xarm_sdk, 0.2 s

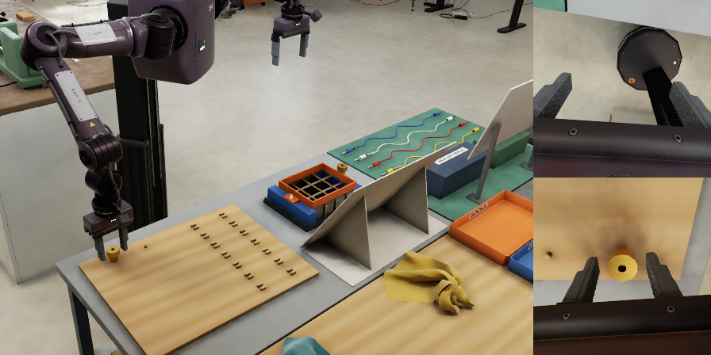R 100 -595 45, 0 0 -100, -52 -85 0, 52. L 386 48 378, 0 1 -100, -51 -86 -1, 110. Base. Camera 722 -1591 962, -20 83 -52, 97 26 5
right.set_servo_cartesian([99.9, -595.5, 44.7, -179.9, -0.1, -31.6])
right.set_gripper_position(401)
left.set_servo_cartesian([386.1, 47.9, 378.2, -179.7, 0.1, -30.6])
left.set_gripper_position(850)
base.move(0.0, 0.0, 0.0)

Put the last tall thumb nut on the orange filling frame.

right.set_servo_cartesian([100.0, -595.9, 44.8, -179.8, 0.1, -31.6])
right.set_gripper_position(92)
left.set_servo_cartesian([386.1, 47.9, 378.1, -179.7, 0.1, -30.6])
